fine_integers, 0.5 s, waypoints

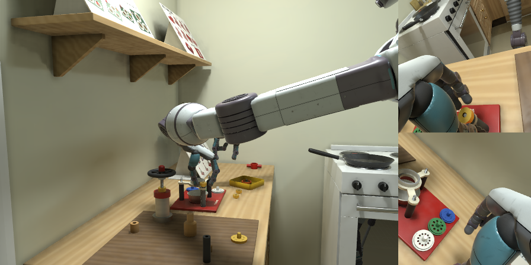R 728 -357 165, 0 0 -100, 93 38 0, 38, tips 22 18 153, 21 98 155, 8 54 93. L 731 -77 116, 0 1 -100, 79 61 0, 35, tips 21 -30 154, 34 -85 155, 9 -86 154. Base. Camera 282 1089 457, 37 -92 -12, -93 -37 -1
72813,-35745,16501,17546,26055,-81,3757,2155,1805,15337,2144,9768,15492,846,5436,9297,73084,-7717,11643,-13819,-28181,-94,3498,2110,-3021,15365,3407,-8535,15485,913,-8583,15445,0,0,0

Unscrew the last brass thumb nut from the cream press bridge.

72808,-35784,16458,17548,26057,-74,3776,2145,1780,15336,2164,9707,15491,838,5390,9257,73067,-7753,11621,-13825,-28191,-67,2264,2110,-3621,15365,3407,-7935,15485,913,-8083,15445,16,-7,1
